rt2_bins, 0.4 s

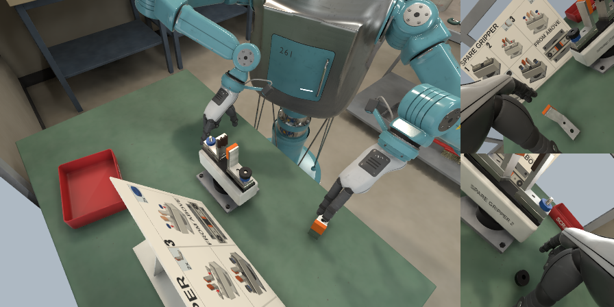R 453 -99 52, 0 0 -100, 94 -35 0, 71, tips 15 -11 123, 15 106 124, 6 43 78. L 533 258 133, 0 0 -100, -94 35 0, 96, tips 15 12 123, 21 -106 124, 4 -106 125. Base. Camera 885 196 622, -53 -31 -79, -52 86 1

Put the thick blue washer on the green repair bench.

0 128 128 134 128 128 128 73 128 132 129 128 127 129 128 129 127 128 128 128 128 128 128 0 128 128 128 128 128 128 128 128 128 128 128 128
